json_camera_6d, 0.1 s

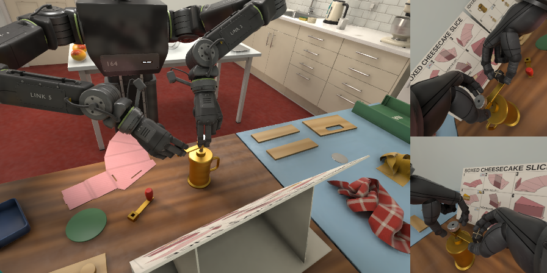R -65 21 570, 50 33 80, 62 50 -60, 23, tips 13 22 105, 20 57 105, 5 57 105, -8 34 56, -18 33 51. L -11 3 593, -6 79 61, -21 -61 76, 34, tips 13 -16 105, 20 -62 106, 5 -62 105, -8 -34 52, -18 -33 46. Base. Camera 1316, 7 -80 -59
{"right": {"position": [-0.065, 0.021, 0.570], "rotation": [0.598, -0.801, -0.041, 0.624, 0.497, -0.603], "gripper": 0.023, "thumb": [0.013, 0.022, 0.105], "index": [0.020, 0.057, 0.105], "middle": [0.005, 0.057, 0.105], "ring": [-0.008, 0.034, 0.056], "little": [-0.018, 0.033, 0.051]}, "left": {"position": [-0.011, 0.003, 0.593], "rotation": [-0.975, 0.085, -0.204, -0.213, -0.612, 0.762], "gripper": 0.034, "thumb": [0.013, -0.016, 0.105], "index": [0.020, -0.062, 0.106], "middle": [0.005, -0.062, 0.105], "ring": [-0.008, -0.034, 0.052], "little": [-0.018, -0.033, 0.046]}, "base": [0.000, 0.000, 0.000]}

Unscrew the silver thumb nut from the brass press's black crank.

{"right": {"position": [-0.065, 0.021, 0.569], "rotation": [0.597, -0.801, -0.041, 0.625, 0.496, -0.603], "gripper": 0.023, "thumb": [0.012, 0.021, 0.105], "index": [0.020, 0.057, 0.106], "middle": [0.005, 0.057, 0.105], "ring": [-0.009, 0.034, 0.056], "little": [-0.018, 0.034, 0.050]}, "left": {"position": [-0.008, 0.001, 0.594], "rotation": [-0.920, -0.278, 0.277, 0.388, -0.538, 0.748], "gripper": 0.034, "thumb": [0.013, -0.016, 0.105], "index": [0.020, -0.062, 0.106], "middle": [0.005, -0.062, 0.105], "ring": [-0.008, -0.034, 0.053], "little": [-0.018, -0.033, 0.049]}, "base": [0.000, 0.000, 0.000]}
